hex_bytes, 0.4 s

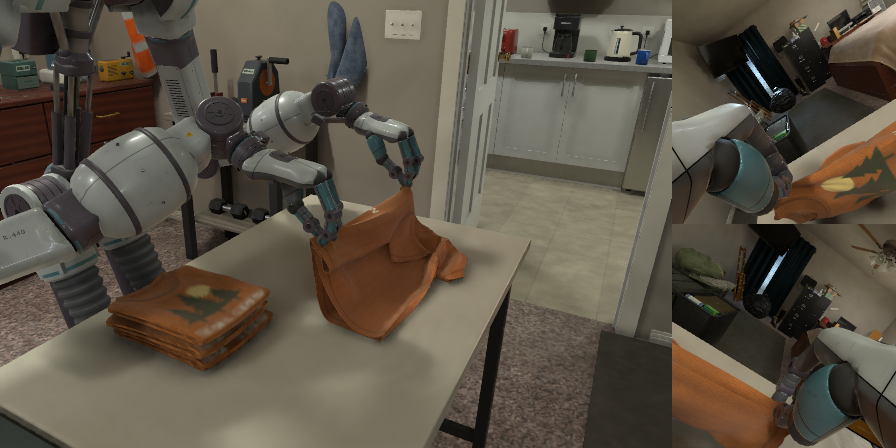R -19 367 831, 33 93 -18, 81 -37 -45, 0, tips 24 54 150, 32 70 154, 6 67 153. L 154 368 1142, 33 93 -18, -81 38 44, 0, tips 21 -61 149, 26 -72 156, 6 -61 152. Base. Camera 515, 1 39 92, 100 -1 0

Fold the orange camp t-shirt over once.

80855790472B81880BFFF8008008008008008008008008007FDAB88F68D17F480AFFF800800800800800800800800800800800800
